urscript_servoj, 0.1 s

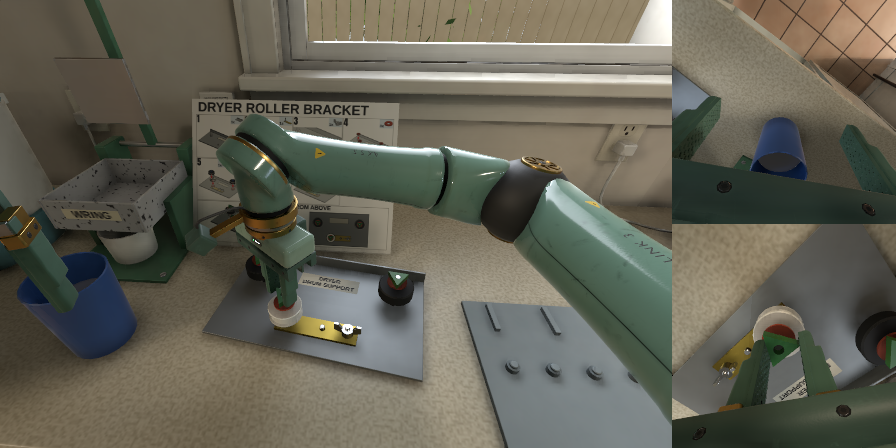R joints 97 18 -81 92 -134 122 -87, 495 -47 983, 0 0 -100, 88 48 0, 27. L joints 130 47 -94 113 159 -122 109, 417 201 1125, 0 0 -100, 0 100 0, 110. Torso joints 281. Base. Head -18 36. Camera 172 -27 1332, 77 -25 -59, -31 -95 0
servoj([1.6961, 0.3201, -1.4137, 1.6052, -2.3351, 2.1233, -1.5233]) # right
rq_move(191) # right
servoj([2.2763, 0.8269, -1.6413, 1.9748, 2.7719, -2.1373, 1.9107]) # left
rq_move(0) # left
set_torso([0.281])
set_base([0.000, 0.000, 0.0000])
set_head([-0.3154, 0.6295])

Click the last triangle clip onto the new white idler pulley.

servoj([1.6851, 0.3181, -1.4009, 1.6044, -2.3561, 2.1379, -1.5333]) # right
rq_move(255) # right
servoj([2.2785, 0.8259, -1.6415, 1.9729, 2.7743, -2.1388, 1.9111]) # left
